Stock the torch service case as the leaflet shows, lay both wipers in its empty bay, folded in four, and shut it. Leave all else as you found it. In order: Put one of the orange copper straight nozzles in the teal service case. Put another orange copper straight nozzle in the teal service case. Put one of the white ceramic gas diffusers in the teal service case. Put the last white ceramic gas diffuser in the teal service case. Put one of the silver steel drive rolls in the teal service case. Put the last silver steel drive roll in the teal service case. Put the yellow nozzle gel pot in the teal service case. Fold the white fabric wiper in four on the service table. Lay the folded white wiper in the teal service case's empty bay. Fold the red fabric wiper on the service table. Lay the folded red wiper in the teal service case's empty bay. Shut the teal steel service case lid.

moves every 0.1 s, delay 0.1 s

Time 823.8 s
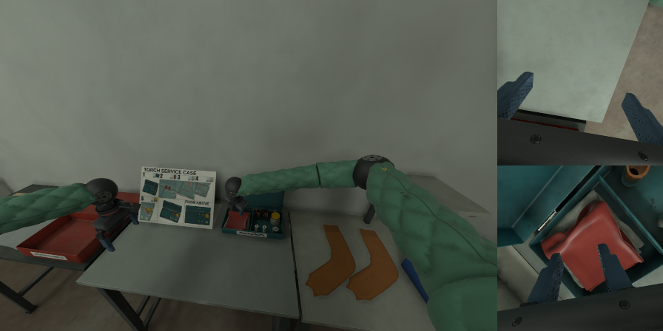C530 R487660409505596526581511442043e602569358 L381642354506600498490499400110e308560254

R501502496498484495500
R501502496498484495505
R501502496499484495500
R501502497499484496500
R501503498499485496500
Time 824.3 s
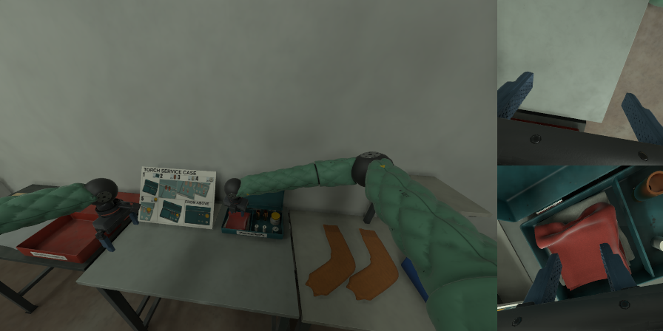C530 R486662408507597525594503466049e600566359 L381642354506600498490499400110e308560254

R502505498499488496500
R501509499499493498500
R501512500500498499505
R502512500500500500500
R502509499
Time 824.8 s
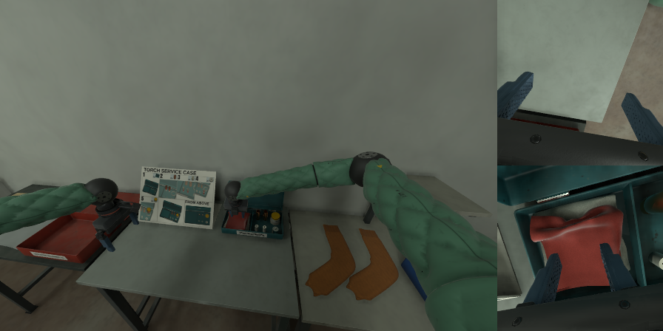C530 R486667408507597525599496486049e598567359 L381642354506600498490499400110e308560254

R502506500500500500496
R501504500
R501501499
hold
hold
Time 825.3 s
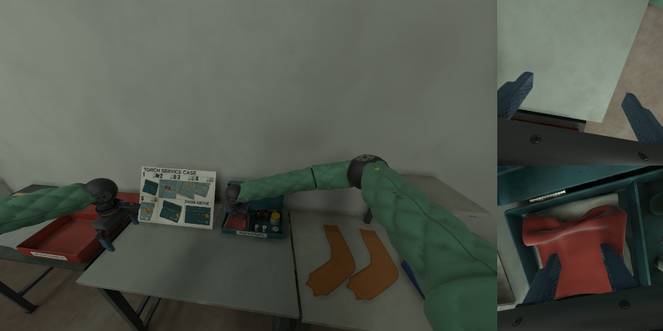C530 R487670408507597525599496486050e598569359 L381642354506600498490499400110e308560254

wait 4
R501499500
R502499501
R502500503
R501500504
R501499503
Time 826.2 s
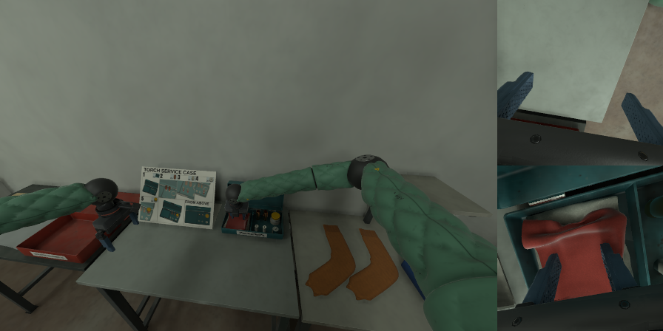C530 R487671409507597525599496485050e598569359 L381642354506600498490499400110e308560254

R501499504
R502499504
R502499505
R502500505
R501500505
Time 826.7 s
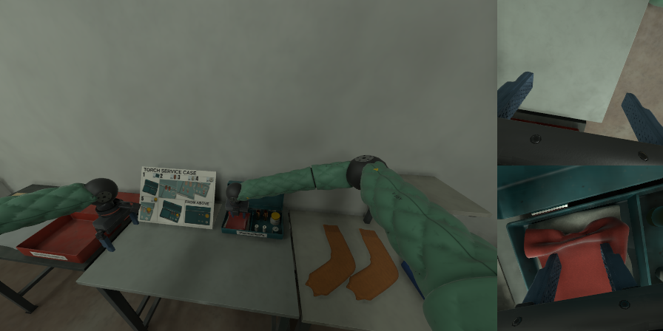C530 R487671412507597525599496486050e597570359 L381642354506600498490499400110e308560254

R501500504
R501500504500499500500e492501502
R502501504
R502500504
R502501504
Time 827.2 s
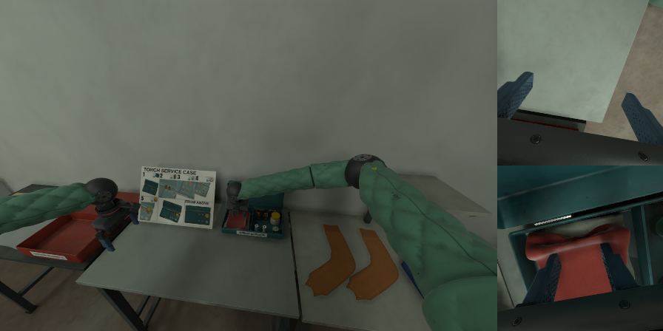C530 R488672414507597525599496486050e596569360 L381641354506600498490499400110e308560254

R501501504
R501501503
R502500503
R502500502
hold
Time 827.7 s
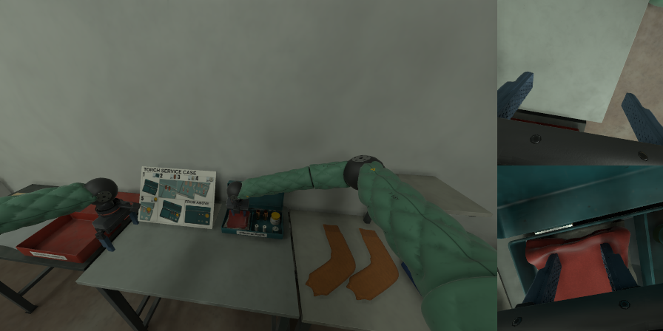C530 R488673417507597525599496486050e596570360 L381641354506600498490499400110e308560254

hold
hold
R501496499
R501493499
R501488497
R501483494501501500500
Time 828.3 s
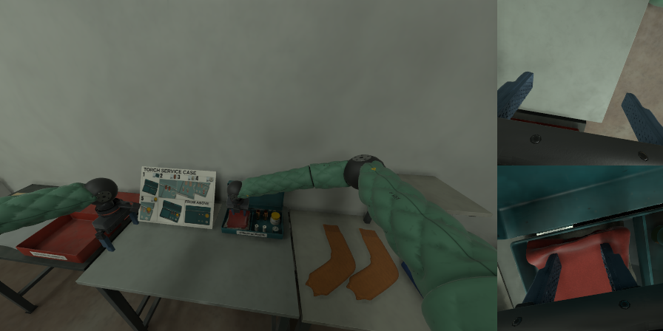C530 R488672417507597525599496486050e596570360 L381641354506600498490499400110e308560254

R502476493
R504472493501500500505
R507470495
R510470496501500500509
R512469499
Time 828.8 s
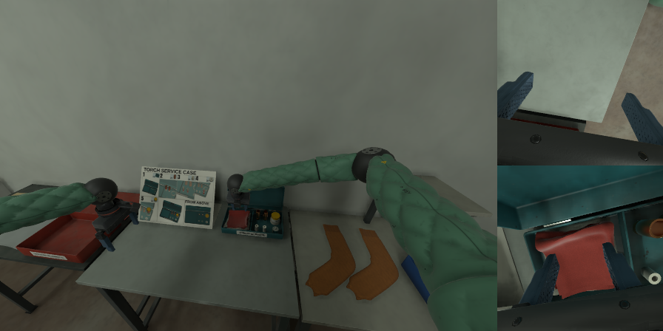C530 R490659414508596527599496486059e600563359 L381641354506600498490499400110e308560254

R511469500501500500505
R511469500502500499500
R512468500502500499504
R512469500501500500500
R513468501501500500505
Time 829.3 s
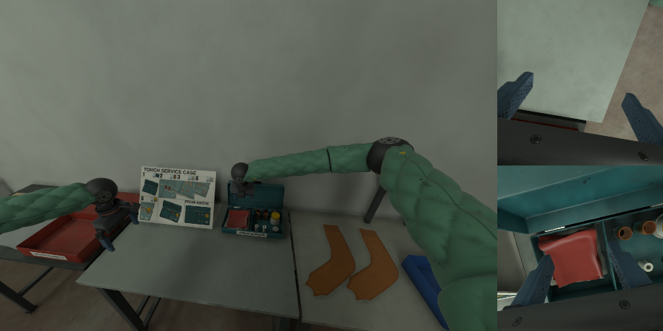C530 R495645414508595529599496486068e607554357 L381641354506600498490499400110e308560254

R514470503501500500500e505485497
R514471506501500500504
R515474509
R515475512500500500505
R515477513500500500500
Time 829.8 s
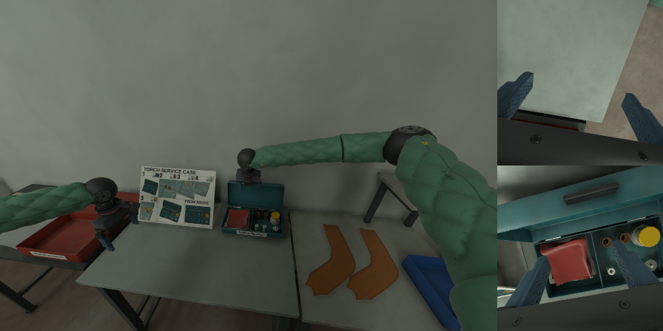C530 R502629417508595531599496485077e614544354 L380641354506600498490499400110e308559254

R515478512
R514481510
R511485508500500500503
R508490505
R505493503
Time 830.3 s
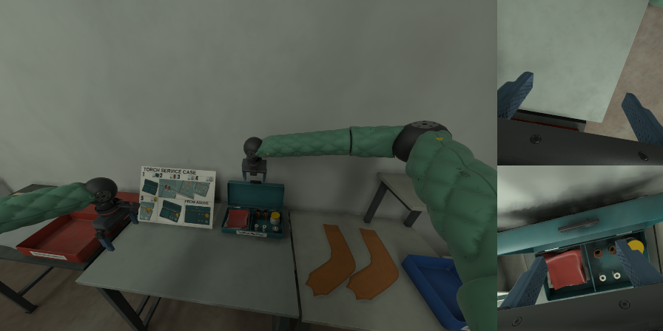C530 R508619424508595530599496485085e618540351 L380641354506600498490499400110e307559254

R503496502
hold
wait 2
R501499500
R502501501
R502503503499500500500
